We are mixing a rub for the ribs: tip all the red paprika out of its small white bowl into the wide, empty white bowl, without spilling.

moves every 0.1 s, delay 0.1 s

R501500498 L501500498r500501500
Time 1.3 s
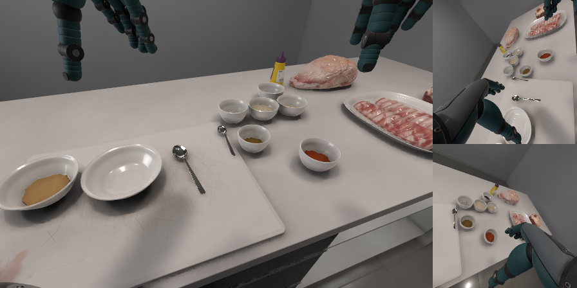C539 R551515317500600500544500590096t515488623i521606624m504606625r487607622l472604602e572498243 L475517318499600501458500409096t515512623i521394624m504394625r487393622l472396602e417507267

L497504500500500498500t500494501i500506501m500506500r500506500l500504502
L492512502499501494500t500489501i500511501m500512500r500512500l500509504
L488519504497501489500t500488501i500512501m500512500r500512500
L487523507496501486500t500487500i500512500m500512500r500512500
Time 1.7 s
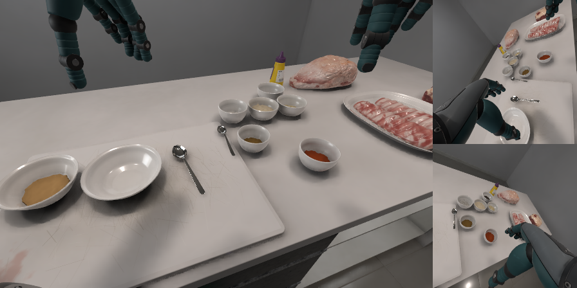C539 R551515317500600500544500590096t515488623i521606624m504606625r487607622l472604602e572498244 L472521320506600499457502410086t515504624i521403626m504402625r487402622l472402605e414512268

L489525509495501484500t500488500i500511500m500512500r500512500l501505503
L492526510495501483500t500488500i500511500m500512500r500512500l501509503
L497525511494500483500t500487500i500511500m500512500r500512500l501514503
L502524513494500484500t500489500i500511500m500512500r500512500l500516501
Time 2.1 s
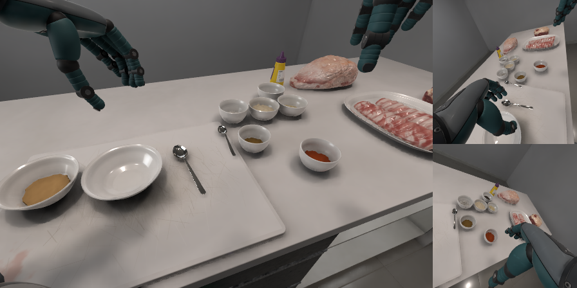C539 R551515317500600500545500590096t515488623i521606624m504606625r487607622l472604602e573498243 L469532324531595491457506410057t515489624i521417626m504417625r488417622l473411609e406533277

L507522514493500484500t500490500i500511500m500511500r500510500l500512500
L512520515492500484500t500497500i500506500m500505500r500505500l500504500
L520519516492499484500t500498500i500504500m500503500r500503500l500504500
L529518518491498485500t500501500
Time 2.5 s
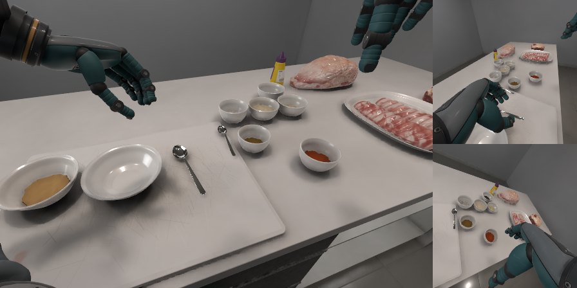C539 R551515316500600500545500590096t515488623i521606624m504606625r487607622l472604602e573498243 L474541331554582481459506409036t515479624i521429626m504428625r488428622l473424609e410557289

L537514518491497487500t500494499i500505499m500503499
L542510519491496488500t500498500i500500499m500501500
L546508519491494490500t500495499i500502499m500501499e515501517
L548507520492493493500t500501500i500498500m500499500
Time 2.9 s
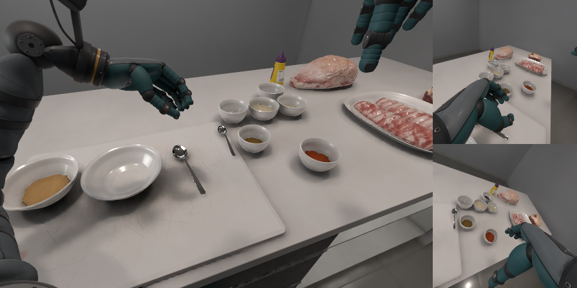C539 R551515316500600500545500590096t515488623i521606624m504606625r487607622l472604602e573498243 L491547340570567473464500407031t515476624i521431625m504430625r488429622l473427609e414563293

L551507518493494496500
L551509516494493498500i500498501
L550510514495492499500
L550510513496492501500
